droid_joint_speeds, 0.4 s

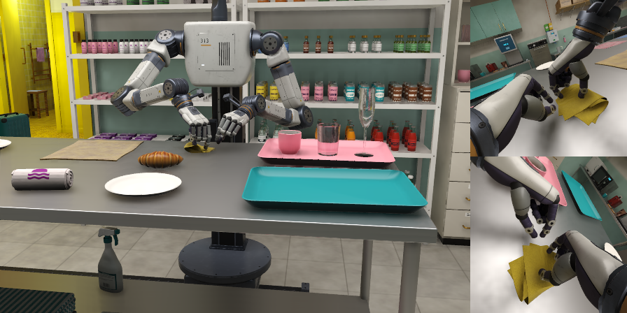R joints 44 22 -57 99 47 -68 4, 521 19 926, 0 0 -100, 56 83 0, 24, tips 15 19 124, 16 74 125, 7 43 74, -10 40 66, -21 39 59. L joints -2 23 -23 123 9 -43 36, 499 80 942, 39 -44 -81, -89 5 -45, 0, tips 15 -37 124, 16 -56 125, 6 -44 74, -10 -40 66, -21 -39 60. Torso joints 770. Base. Camera 2134 417 1288, -96 -16 -24, -17 99 -1

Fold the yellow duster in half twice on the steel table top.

[0.00, 0.00, 0.00, 0.01, 0.00, 0.00, 0.00, 0.75, 0.000, 0.000, 0.000, 0.000, 0.000, 0.000, 0.000, 0.000, 0.000, 0.000, 0.000, 0.000, 0.000, 0.000, 0.000, -0.01, -0.08, -0.04, -0.14, -0.09, 0.13, -0.02, 1.00, 0.000, 0.000, 0.000, 0.000, 0.000, 0.000, 0.000, 0.000, 0.000, 0.000, 0.000, 0.000, 0.000, 0.000, 0.000, 0.000, 0.000, 0.000, 0.000]
